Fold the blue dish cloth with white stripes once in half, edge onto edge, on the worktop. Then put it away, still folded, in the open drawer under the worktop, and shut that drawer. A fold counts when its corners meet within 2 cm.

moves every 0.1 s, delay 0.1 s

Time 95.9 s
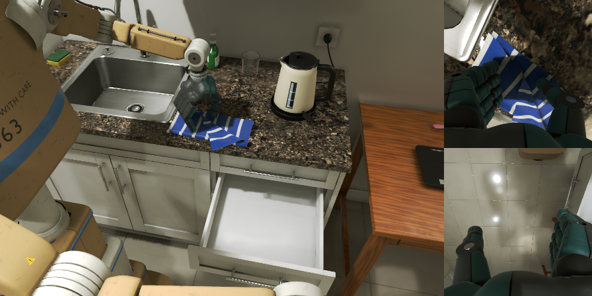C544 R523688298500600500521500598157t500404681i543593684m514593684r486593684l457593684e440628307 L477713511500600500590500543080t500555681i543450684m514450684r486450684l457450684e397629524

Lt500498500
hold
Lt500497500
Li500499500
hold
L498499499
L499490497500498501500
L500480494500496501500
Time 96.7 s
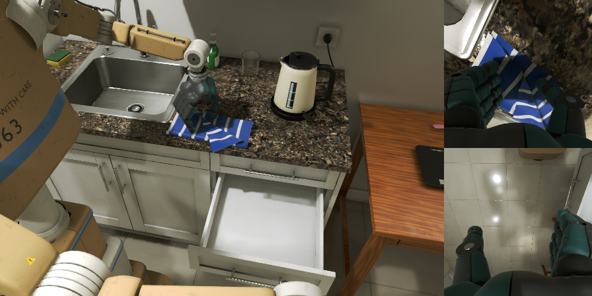C544 R524688298500600500521500598157t500404681i543593684m514593684r486593684l457593684e440629307 L477712510499600499590501544078t500553680i543449684m514449684r486449684l457449684e398628524

L505474488501491500500t500499500
L508475482502485499500t500501500
L511481478503482498500
L511488476502482498500
L511492476502482498500
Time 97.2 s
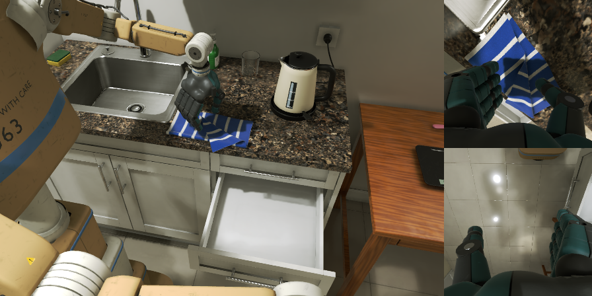C544 R524688298500600500521500598157t500404681i543593684m514593684r486593684l457593684e440629307 L482702501501600503575497566078t500553681i543449684m514449684r486449684l457449684e402629523

L510494476503482498500
L509496475503481498500
L509497474503481498500
L509498474503482498500
L509500473504483497500
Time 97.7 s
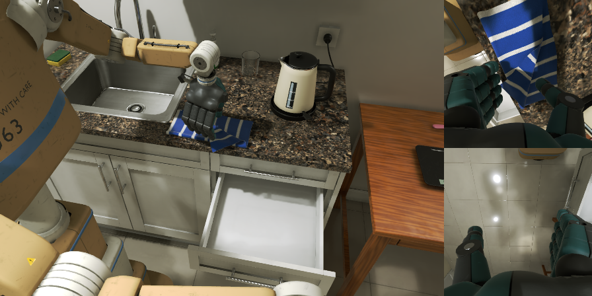C544 R524688298500600500521500598157t500404681i543593684m514593684r486593684l457593684e440629307 L488701489503600508550491586078t500553681i543449684m514449684r486449684l457449684e407640513

L508502472506483497500
L508505472507483497500
L506511474510486496500
L503517477514490495500
L499521483517495495500
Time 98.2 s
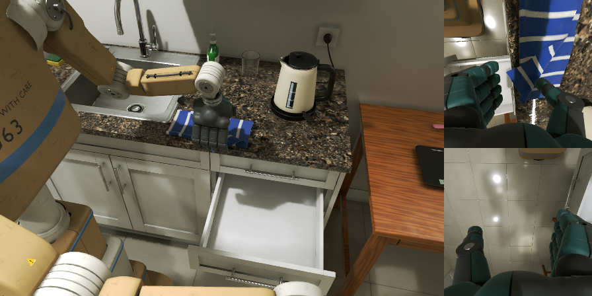C544 R524688298500600500521500598157t500404681i543593684m514593684r486593684l457593684e440629307 L493707474505597526521474594078t500553681i543449684m514449684r486449684l457449684e412661482

L497523490518499495500
L497522497518501496500
L498518500517501497500
L499510501511501498500
hold
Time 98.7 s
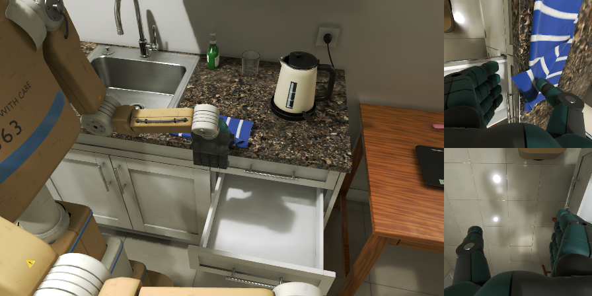C544 R523688298500600500521500598157t500404681i543593684m514593684r486593684l457593684e440629307 L493716472510585552517448583078t500553681i543449684m514449684r486449684l457449684e406668457

hold
hold
hold
L499500509
L500501518
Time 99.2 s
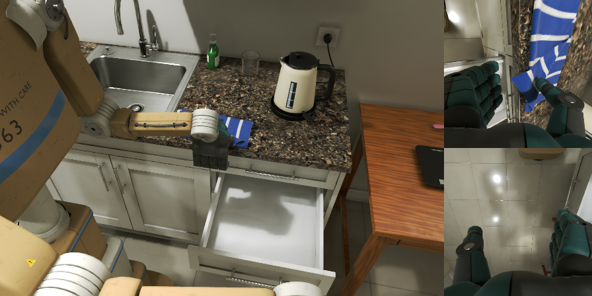C544 R523688298500600500521500598157t500404681i543593684m514593684r486593684l457593684e440629307 L493717474511585552518447583078t500553681i543449684m514449684r486449684l457449684e405668458

L501500523499500500500
L502499521498500500500t500499500i500501500
L502495514496500500500m500501500r500501500l500501500
L500491506496500501500t500498500i500502500m500502500r500502500l500502500
L499488501496500501500t500497500i500501500m500501500r500501500l500501500
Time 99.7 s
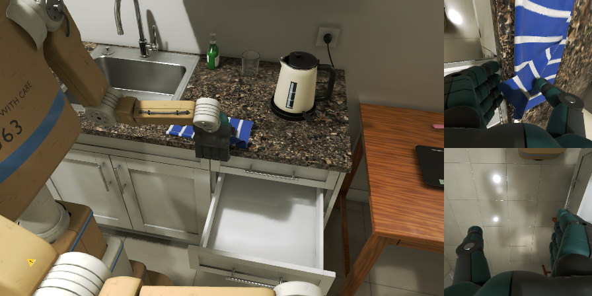C544 R524688298500600500521500598157t500404681i543593684m514593684r486593684l457593684e440629307 L494716482510587548518451585078t500553681i543449684m514449684r486449684l457449684e407666470

L499488499496500501500t500495500i500502500m500502500r500502500l500502500
L498489498496500501500i500502500m500502500r500502500l500502500
L498489499497500501500t500495500i500503500m500503500r500503500l500503500
L499491500498500500500t500494499i500504500m500504500r500504500l500504500
L500492501498500500500t500498500i500505500m500505500r500505500l500505500
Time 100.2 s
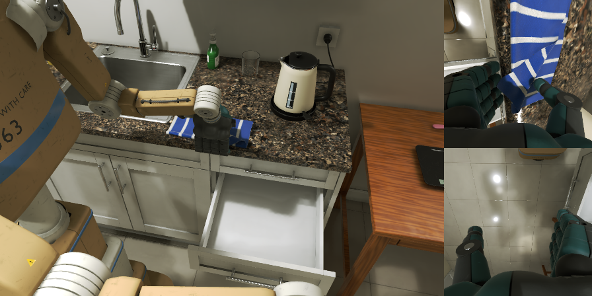C544 R524688298500600500521500598157t500404681i543593684m514593684r486593684l457593684e440629307 L494711482509590542519457588070t500548680i543452684m514452684r486452684l457452684e409664475

L499495501498500501500t500496500i500502500m500502500r500502500l500502500
L499496501498500501500t500501500i500502500m500502500r500502500l500502500
hold
Lt500501500
hold
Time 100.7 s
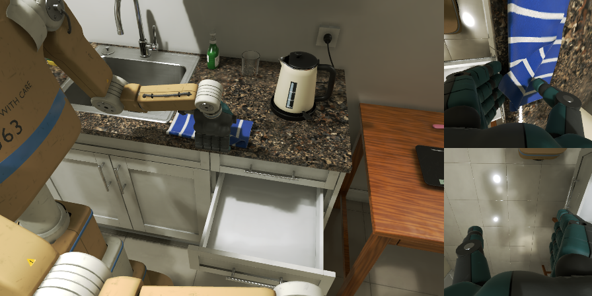C544 R524688298500600500521500598157t500404681i543593684m514593684r486593684l457593684e440629307 L494710483508591540519459589065t500546680i543455684m514455684r486455684l457455684e410663478

Lt500498500
Lt500495500i500502500m500502500r500502500l500502500
Lt500499500i500501500m500501500r500501500l500501500
Lt500494499i500503499m500503499r500503499l500503499
Lt500499500i500502500m500502500r500502500l500502500
Lt500496500
Lt500493499i500503500m500503500r500503500l500503500
L498498498t500499500i500501500m500501500r500501500l500501500
L498499498t500496500i500503500m500503500r500503500l500503500
L498499498t500501501
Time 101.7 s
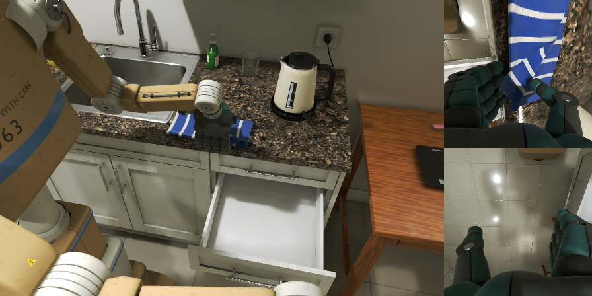C544 R524688298500600500521500598157t500404681i543593684m514593684r486593684l457593684e440629307 L494710482508591540519459589055t500540680i543459683m514459683r486459683l457459683e410663478

L499499498t500499500i500501500m500501500r500501500l500501500
L499499498t500494500i500502500m500502500r500502500l500502500
L499499498t500498500i500504500m500504500r500504500l500504500
L498498498t500495500i500502500m500502500r500502500l500502500
L498498498t500499500i500502500m500502500r500502500l500502500
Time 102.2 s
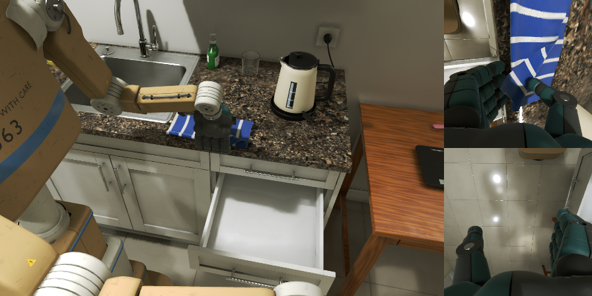C544 R524688298500600500521500598157t500404681i543593684m514593684r486593684l457593684e440629307 L494711481508591540519459589049t500537680i543463683m514463683r486463683l457463683e410663477

L498499498t500498500
L498499498t500494499i500503500m500503500r500503500l500503500
L498499497t500499500i500504500m500504500r500504500l500504500
Lt500495500i500502500m500502500r500502500l500502500
L499499498t500500501i500502500m500502500r500502500l500502500
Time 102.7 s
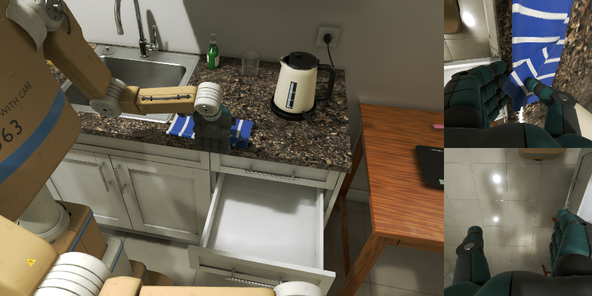C544 R524688298500600500521500598157t500404681i543593684m514593684r486593684l457593684e440629307 L493711481508591540519459589043t500534680i543466683m514466683r486466683l457466683e409664476

L499499498t500499500
Lt500495499i500503500m500503500r500503500l500503500
L498498498t500498500i500502500m500502500r500502500l500502500
L498499497i500505500m500505500r500505500l500505500
Lt500498500i500505500m500505500r500505500l500505500
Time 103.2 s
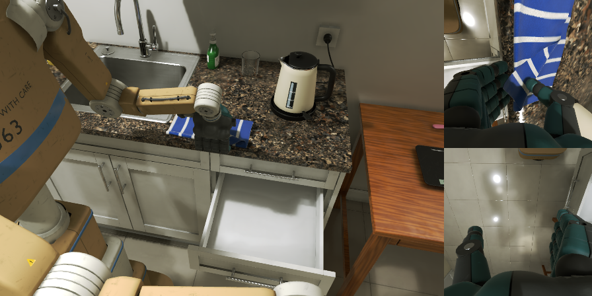C544 R524688298500600500521500598157t500404681i543593684m514593684r486593684l457593684e440629307 L493711480508591540519459589037t500531680i543469683m514469683r486469683l457469683e409664475

L498499498t500501500i500501500m500501500r500501500l500501500
Lt500494499i500501500m500501500r500501500l500501500
L499499498t500499500i500502500m500502500r500502500l500502500
L499499498i500501500m500501500r500501500l500501500
Lt500494498i500503499m500503499r500503499l500503499
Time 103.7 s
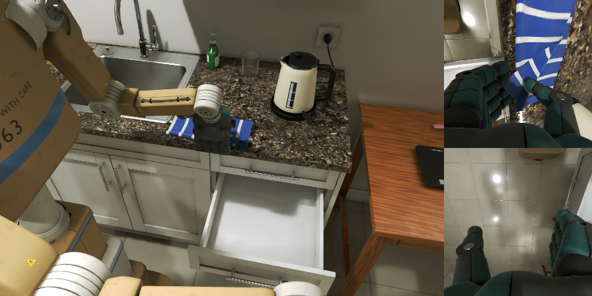C544 R524688298500600500521500598157t500404681i543593684m514593684r486593684l457593684e440629307 L493712479508591540519459589031t500529680i543472683m514472683r486472683l457472683e409664474

L498498498t500496500i500504500m500504500r500504500l500504500
L498499497
Li500504501m500504501r500504501l500504501
L498499498t500501501i500500501m500500501r500500501l500500501
Lt500496500i500501500m500501500r500501500l500501500
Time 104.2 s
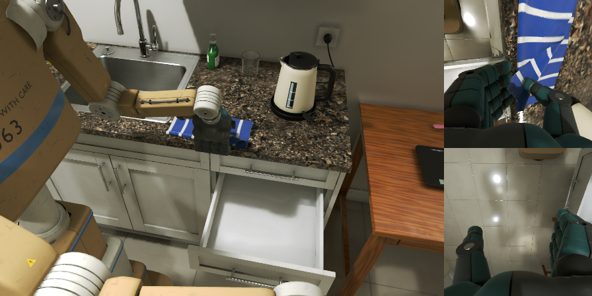C544 R524688298500600500521500598157t500404681i543593684m514593684r486593684l457593684e440629307 L493712478508591540519459589023t500526680i543476684m514476684r486476684l457476684e409665473

L498499498t500499501i500503500m500503500r500503500l500503500
L499499498t500496501i500506500m500506500r500506500l500506500
L499499497t500500501i500501500m500501500r500501500l500501500
Lt500494498i500503499m500503499r500503499l500503499
Lt500494498i500503499m500503499r500503499l500503499
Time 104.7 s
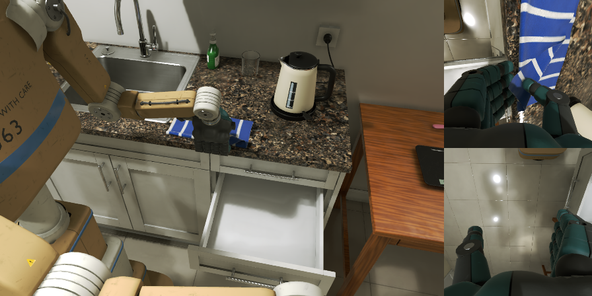C544 R524688298500600500521500598157t500404681i543593684m514593684r486593684l457593684e440629307 L493712477508591540519459589018t500524680i543480684m514480684r486480684l457480684e409665472

Lt500493498
Lt500501500i500499500m500499500r500499500l500499500
L498498500t500498500i500501500m500501500r500501500l500501500
hold
Lt500497500
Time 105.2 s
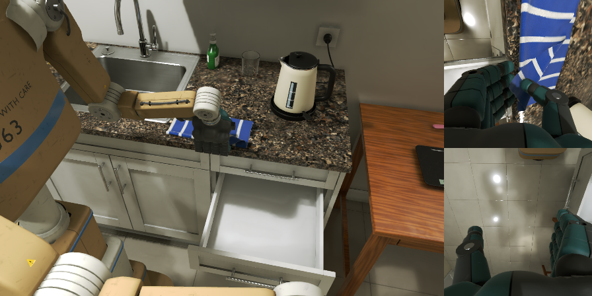C544 R524688298500600500521500598157t500404681i543593684m514593684r486593684l457593684e440629307 L493712477508591540519459589011t500519679i543482683m514482683r486482683l457482683e408665472

Lt500498500
L499499499i500502500m500502500r500502500l500502500
L498499497
L498500496t500499500
Lt500498500i500502500m500502500r500502500l500502500
Lt500497499
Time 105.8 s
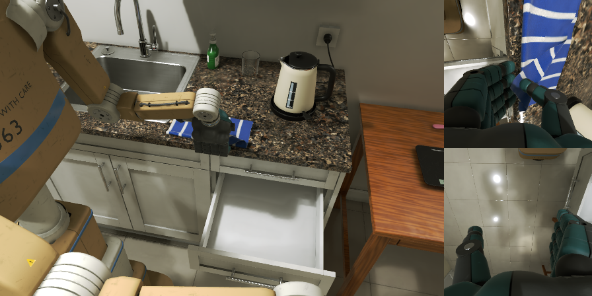C544 R524688298500600500521500598157t500404681i543593684m514593684r486593684l457593684e440629307 L493713476508591540519459589008t500517679i543484683m514484683r486484683l457484683e408666471

Lt500498501i500504500m500504500r500504500l500504500
Li500504500m500504500r500504500l500504500
Lt500498501i500504500m500504500r500504500l500504500
L499498499t500497501i500499500m500499500r500499500l500505500
Lt500496501l500499500
Ll500499500
